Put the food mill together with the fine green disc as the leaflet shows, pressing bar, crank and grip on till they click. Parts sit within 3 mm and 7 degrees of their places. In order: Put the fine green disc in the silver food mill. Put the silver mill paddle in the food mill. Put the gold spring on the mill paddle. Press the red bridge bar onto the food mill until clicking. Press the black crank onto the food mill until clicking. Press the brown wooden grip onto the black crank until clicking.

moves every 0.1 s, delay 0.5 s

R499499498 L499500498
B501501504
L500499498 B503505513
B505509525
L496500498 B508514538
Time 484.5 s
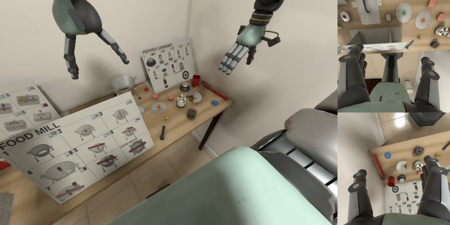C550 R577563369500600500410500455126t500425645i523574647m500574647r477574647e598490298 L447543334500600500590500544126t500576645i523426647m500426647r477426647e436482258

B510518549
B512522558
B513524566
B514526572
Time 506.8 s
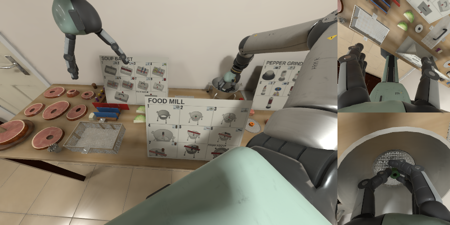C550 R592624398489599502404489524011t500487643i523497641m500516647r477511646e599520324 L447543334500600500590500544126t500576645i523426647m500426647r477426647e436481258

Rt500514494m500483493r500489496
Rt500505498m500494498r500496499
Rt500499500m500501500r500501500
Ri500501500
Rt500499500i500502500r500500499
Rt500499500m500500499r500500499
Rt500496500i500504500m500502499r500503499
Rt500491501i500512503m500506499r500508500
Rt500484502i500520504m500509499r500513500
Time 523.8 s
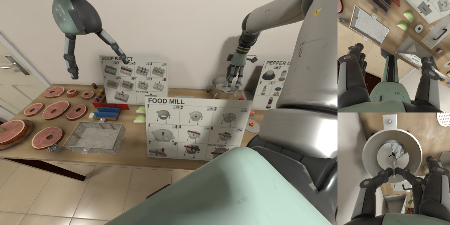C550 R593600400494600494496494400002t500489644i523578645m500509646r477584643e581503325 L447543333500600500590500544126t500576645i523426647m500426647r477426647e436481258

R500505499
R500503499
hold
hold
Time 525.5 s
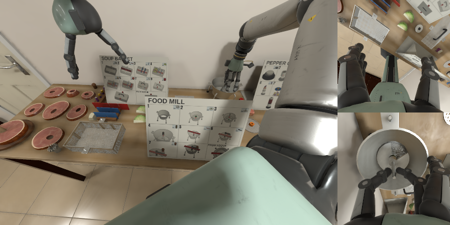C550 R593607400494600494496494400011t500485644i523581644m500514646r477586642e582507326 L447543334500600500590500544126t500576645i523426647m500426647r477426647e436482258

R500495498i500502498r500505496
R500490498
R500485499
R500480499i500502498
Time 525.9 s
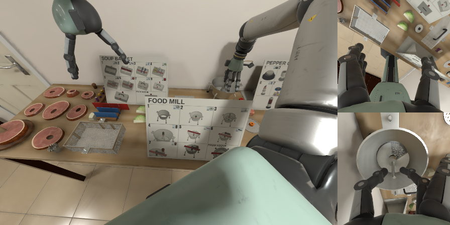C550 R593607400494600494496494400026t500477645i523599632m500521646r477597634e582507326 L447543334500600500590500544126t500576645i523426647m500426647r477426647e436481258

R499476498
R499476498
R499481498
R500489498
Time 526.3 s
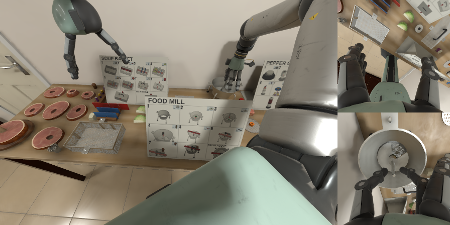C550 R593604400494600495496494400026t500477645i523597634m500521647r477603629e582506326 L447543334500600500590500544126t500576645i523426647m500426647r477426647e436481258

hold
hold
hold
hold
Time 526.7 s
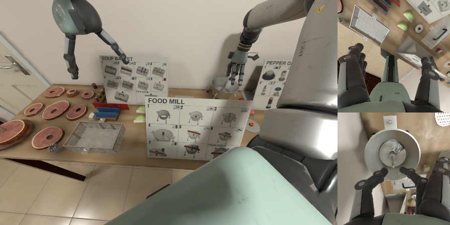C550 R593595400494600495496494400026t500477645i523596635m500521647r477603629e580502324 L447543334500600500590500544126t500576645i523426647m500426647r477426647e436481258

Rt500497501i500503498m500502501r500499501
Rt500485504i500498501m500515503r500492506
Rt500469505i500489507m500531504r500482513
Rt500456500i500481510m500545499r500480513
Rt500460496i500482509r500479511
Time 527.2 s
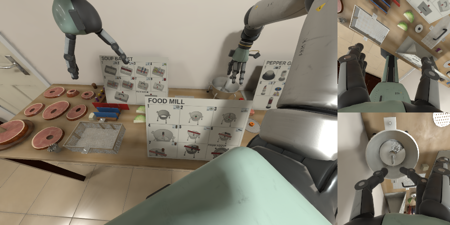C550 R593594400494600494496494400026t500477645i523596635m500521647r477603629e579501324 L447543334500600500590500544126t500576645i523426647m500426647r477426647e436482258

Rt500472494m500523495
Rt500485496m500511497
hold
hold
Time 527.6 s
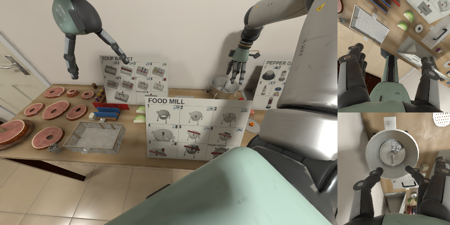C550 R593594400494600494496494400065t500459650i523590639m500542651r477591638e580501324 L447543334500600500590500544126t500576645i523426647m500426647r477426647e436481258

R500492497t500503500i500495501m500496500r500496501
R500485494500499500500t500507500i500492501m500492500r500493500
R502485485500497500500t500510500i500490500m500490500r500490500
R506491475501496499500t500510499i500489499m500490499r500489499e511489484
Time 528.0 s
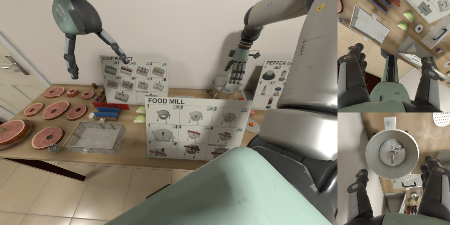C550 R593594400494600494496494400126t500426646i523575646m500572647r477574646e580501324 L447543334500600500590500544126t500576645i523426647m500426647r477426647e436481258

R509499463501495499500t500509499i500489499m500490499r500490499e524490477
R511507455500494500500t500507500i500490500m500490500r500490500e535494472
R512514451500493500500t500506500i500490500m500489500r500490500e540500469
R512517450500492499500t500506499i500489500m500489500r500489500
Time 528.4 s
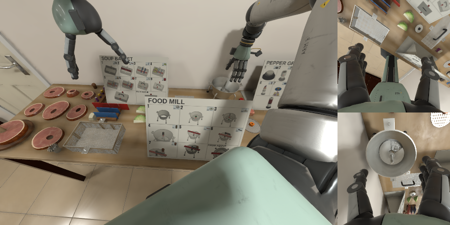C550 R593590399494600494497494400119t500430646i523568647m500567647r477568647e579499322 L447543333500600500590500544126t500576645i523426647m500426647r477426647e436481258

R511517450500492498500t500507499i500488500m500488500r500488500
R511516450500492499500t500508499i500488500m500489500r500488500
R511517451500492499500t500509500i500489500m500488500r500488500
R512518451500492499500t500510500i500489500m500488500r500488500
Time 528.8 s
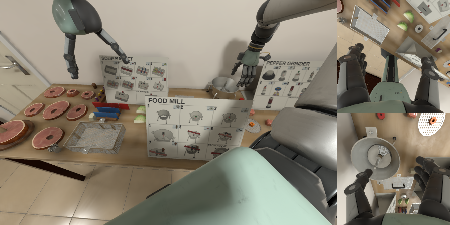C550 R598591383495600495505496400097t500440645i523555646m500554646r477555646e590494311 L448543334500600500590500544126t500576645i523426647m500426647r477426647e437482258

R512518451500492499500t500510500i500489500m500488500r500488500e517501469
R513517451500492499500t500510500i500488500m500488500r500488500e521507467
R513516451500492499500t500510500i500490500m500495500r500494500
R512516451500492499500t500511500i500495500m500495500r500495500e515507467
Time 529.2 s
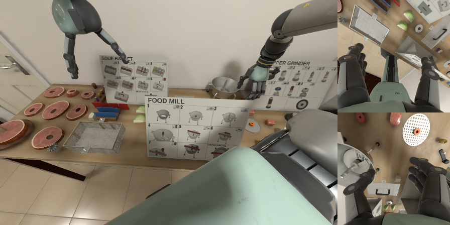C550 R602599362497600496517496401075t500448645i523541646m500541646r477541646e603493296 L447543334500600500590500545126t500576645i523426647m500426647r477426647e437482258

R512517452500492499500t500512500i500496500r500496500e515509466
R511518453500493499500t500512500i500498500
R510518459500494499500t500503500i500498500m500498500r500498500
R508519464500495499500t500510497i500493498m500493498r500493498
